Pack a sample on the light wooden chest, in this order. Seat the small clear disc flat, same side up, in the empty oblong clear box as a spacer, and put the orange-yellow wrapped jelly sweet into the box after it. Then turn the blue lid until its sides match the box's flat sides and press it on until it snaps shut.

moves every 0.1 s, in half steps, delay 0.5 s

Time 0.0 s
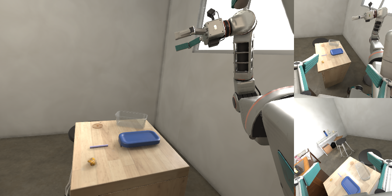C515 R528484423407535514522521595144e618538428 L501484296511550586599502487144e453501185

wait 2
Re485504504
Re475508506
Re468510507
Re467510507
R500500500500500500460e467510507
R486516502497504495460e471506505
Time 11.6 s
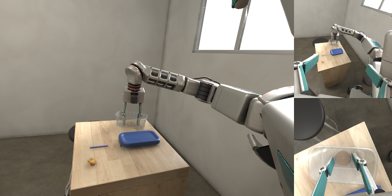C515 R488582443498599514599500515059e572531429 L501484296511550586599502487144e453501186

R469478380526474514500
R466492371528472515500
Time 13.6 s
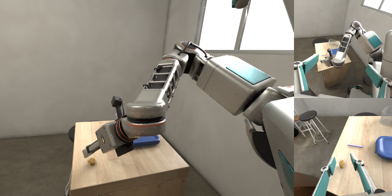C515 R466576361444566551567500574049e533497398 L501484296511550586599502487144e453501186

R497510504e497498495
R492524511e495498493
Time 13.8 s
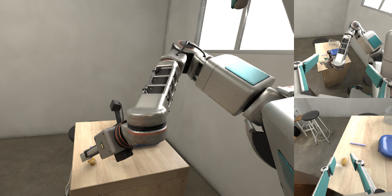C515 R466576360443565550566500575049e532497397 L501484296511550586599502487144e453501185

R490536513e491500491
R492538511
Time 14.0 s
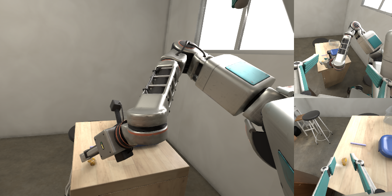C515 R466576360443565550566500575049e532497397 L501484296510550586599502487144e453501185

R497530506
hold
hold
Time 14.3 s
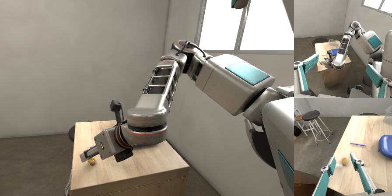C515 R466577360443565550566500575049e532497397 L501484296511550586599502487144e453501186

R500504500
R500502500500500500461
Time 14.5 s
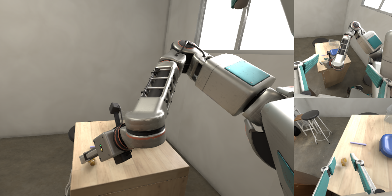C515 R465580361443565550566500575049e531497396 L501484296511550586599502487144e453501186

hold
hold
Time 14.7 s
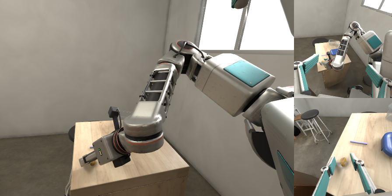C515 R465582362443565550566500575049e530498396 L502484296511550586599502487144e453501186

hold
hold
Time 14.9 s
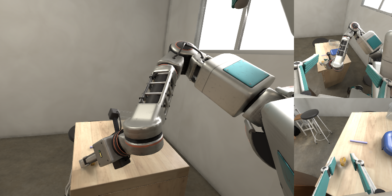C515 R465583362443565550566500575049e530498396 L501484296511550586599502487144e453501186

hold
hold
hold
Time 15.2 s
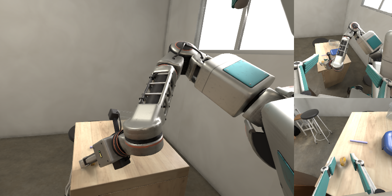C515 R465583362443565550566500575049e530498396 L501484296511550586599502487144e453501186

hold
hold
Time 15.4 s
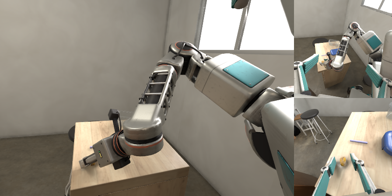C515 R465583362443565550566500575044e530498396 L501484296511550586599502487144e453501186

hold
R500500500500500500490
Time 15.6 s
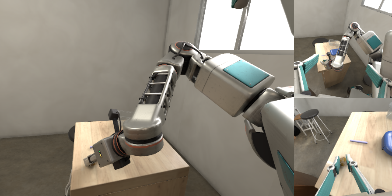C515 R465583362443565550566500575017e530498396 L501484296511550586599502487144e453501186

hold
hold
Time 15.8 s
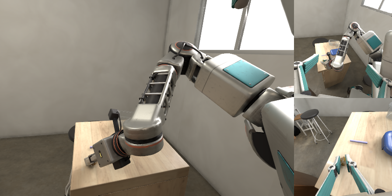C515 R465583362443565550566500575017e530498396 L501484296511550586599502487144e453501186

hold
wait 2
R503478517498508500500
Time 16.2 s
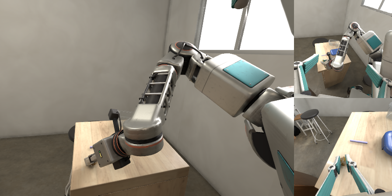C515 R465583362443565550566500575017e530498396 L501484296511550586599502487144e453501186

R510456536494518497500
R519440568490528496500
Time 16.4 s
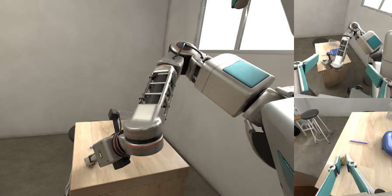C515 R465583362443565550566500575017e530498396 L501484296511550586599502487144e453501186

R528440594487536494500
R532448615487540494500
R535454625487542494500
R536460627487542494500
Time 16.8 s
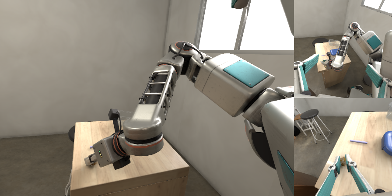C515 R465582363444565551568500573017e532497397 L501484296511550586599502487144e453501186

R538464630486542496500
R538470630487542494500
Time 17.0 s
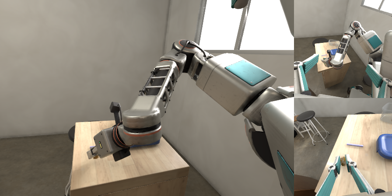C515 R467577368449567553573502568017e537495401 L502484296511550586599502487144e453501186

R540474632487542494500e569500537
R538476632487542494500
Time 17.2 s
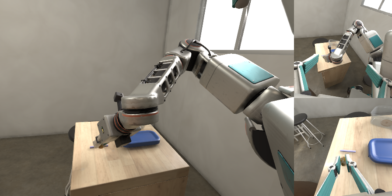C515 R469573378457571556581503559017e544494406 L501484296511550586599502487144e453501185

R540478632487542494500
R538482632486542496500
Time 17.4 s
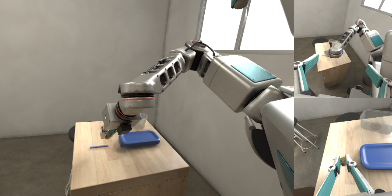C515 R472569388464574558587504549017e550494411 L501484296511550586599502487144e453501186

R540486632487542494500
R538492632486542496500
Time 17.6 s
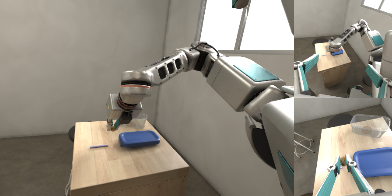C515 R475567398472576558592504539017e556495414 L501484296511550586599502487144e453501186

R537496625489540494500
R533506609490536496500
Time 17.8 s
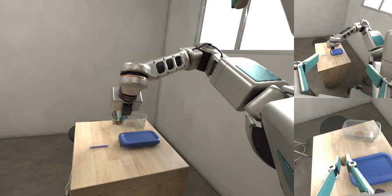C515 R478565409480579558596504528017e561495417 L501484296511550586599502487144e453501185

R525514583492528497500
R516514551496518497500
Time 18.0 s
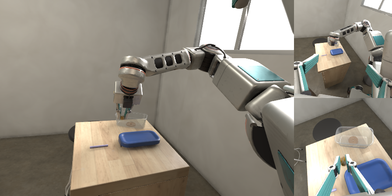C515 R481564420488582556599503516017e565496419 L501484296511550586599502487144e453501185

hold
R503504509
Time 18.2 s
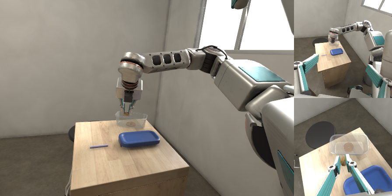C515 R484563430496584554600502504017e567498420 L501484296511550586599502487144e453501185

hold
hold
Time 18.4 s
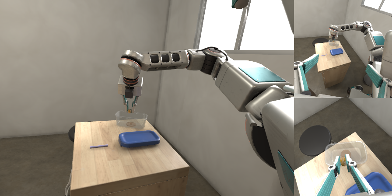C515 R487563439502586551600501494017e568499421 L501484296510550586599502487144e453501185

R500516502
R500530502
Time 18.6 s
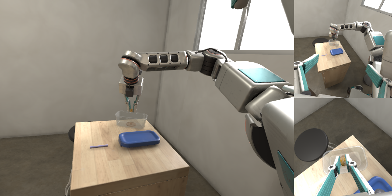C515 R488565443505587550599500489017e568500421 L501484297510550586599502487144e453501186

R502548502
R499560504
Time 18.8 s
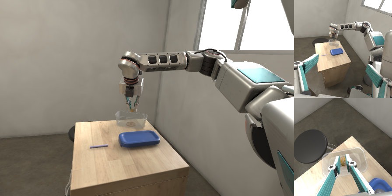C515 R488565444506586550599500489017e568500421 L501484296511550586599502487144e453501186

R500560502
R500556500498500502500
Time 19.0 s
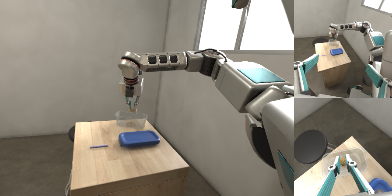C515 R488565444506586550599500489017e568500421 L501484296511550586599502487144e453501186

R500544500e497514504
R502534500498500502513e501512504
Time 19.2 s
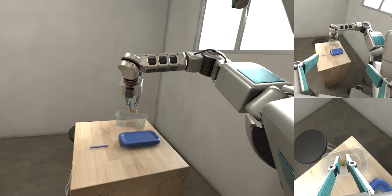C515 R488568444506586550599500488017e567502422 L501484296511550586599502487144e453501186

R500520500
R500512498500500500500
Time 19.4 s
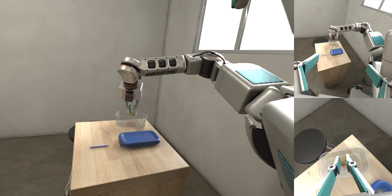C515 R488572444506586550599500488017e567504423 L501484296511550586599502487144e453501186

R500506500
R500500500
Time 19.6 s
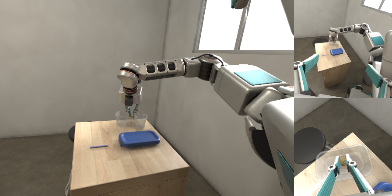C515 R488577444506586550599500488017e567506423 L501484296511550586599502487144e453501185

hold
hold
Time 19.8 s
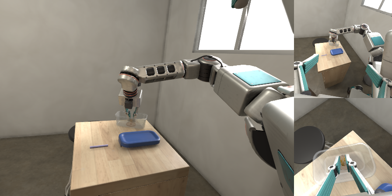C515 R488579444505587549599500488017e566506423 L502483296510550586599502487144e453501185

hold
R500468500
